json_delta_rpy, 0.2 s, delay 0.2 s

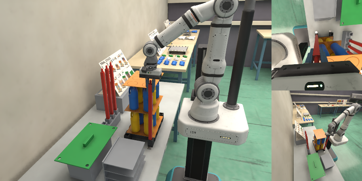R 109 -286 389, 1 -1 -100, 0 -100 1, 19. Base. Camera 1071 -20 868, -85 -31 -43, -32 95 -5

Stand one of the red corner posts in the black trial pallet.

{"arm": {"position": {"x": 0.8, "y": 0.4, "z": -7.8}, "grip": 0.12}}
